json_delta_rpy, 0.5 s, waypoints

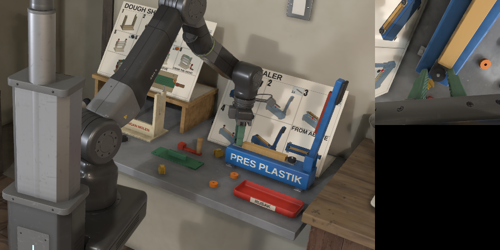R 571 -289 83, 0 0 -100, -94 -35 0, 32. Base. Camera -1113 -568 866, 88 24 -40, 30 -95 10

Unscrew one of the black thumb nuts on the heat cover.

{"arm": {"position": {"x": -0.6, "y": -0.5, "z": -0.3}, "rotation": {"roll": 0.1, "pitch": 0.1, "yaw": -32.7}}, "base": {"forward": 0.0, "left": 0.1, "turn_left": 0.0}}
